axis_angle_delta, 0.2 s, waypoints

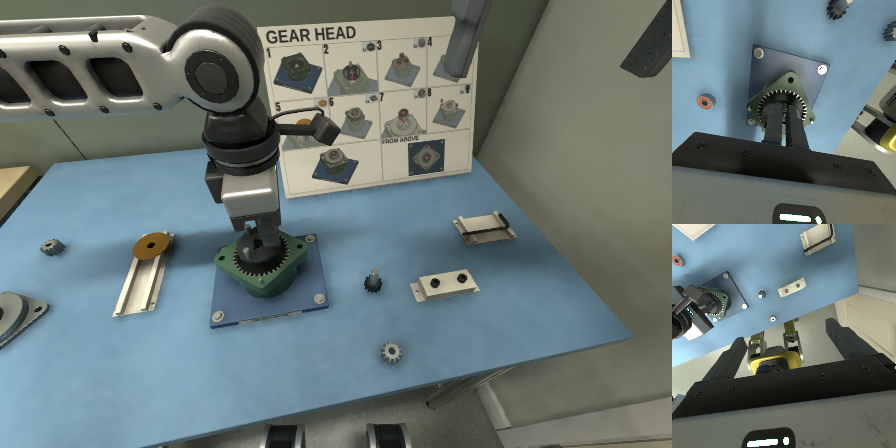R 311 -140 333, 0 0 -100, 0 -100 0, 110. L 351 86 107, 0 0 -100, -98 -18 0, 7. Base. Camera 118 -1 389, 66 0 -75, -1 -100 0

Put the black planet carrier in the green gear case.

right position: 0.0 0.0 0.0
left position: -0.2 -0.1 -0.3; rotation: -0.01 0.00 -1.00 1.1; gripper: 0.0
base: 0.0 0.0 0.0
